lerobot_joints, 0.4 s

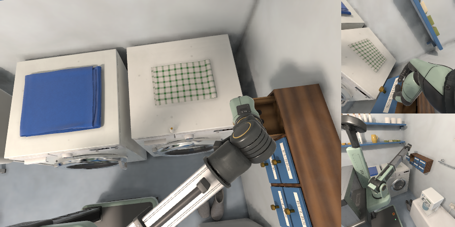R joints -33 109 176 180 23 -75 -63, 702 498 381, 32 0 -95, 0 100 0, 0, tips 18 36 107, 18 60 108, 6 43 74, -10 40 66. Torso joints 674. Camera 495 321 1034, -2 32 -95, 99 -11 -6
{"j1.pos": -32.6, "j2.pos": 108.9, "j3.pos": 175.8, "j4.pos": 180.3, "j5.pos": 22.9, "j6.pos": -74.6, "j7.pos": -62.9, "grip.pos": 0, "thumb_x.pos": 17.7, "thumb_y.pos": 36.5, "thumb_z.pos": 106.8, "index_x.pos": 18.1, "index_y.pos": 60.0, "index_z.pos": 108.1, "middle_x.pos": 6.3, "middle_y.pos": 43.2, "middle_z.pos": 74.4, "ring_x.pos": -10.1, "ring_y.pos": 40.1, "ring_z.pos": 65.5, "t1.pos": 674.2}

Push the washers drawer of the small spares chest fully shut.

{"j1.pos": -36.8, "j2.pos": 102.6, "j3.pos": 129.4, "j4.pos": 133.7, "j5.pos": 14.1, "j6.pos": -54.1, "j7.pos": -69.1, "grip.pos": 0, "thumb_x.pos": 17.8, "thumb_y.pos": 35.7, "thumb_z.pos": 106.1, "index_x.pos": 18.4, "index_y.pos": 56.7, "index_z.pos": 107.9, "middle_x.pos": 6.3, "middle_y.pos": 44.2, "middle_z.pos": 74.4, "ring_x.pos": -10.1, "ring_y.pos": 40.1, "ring_z.pos": 66.5, "t1.pos": 674.2}
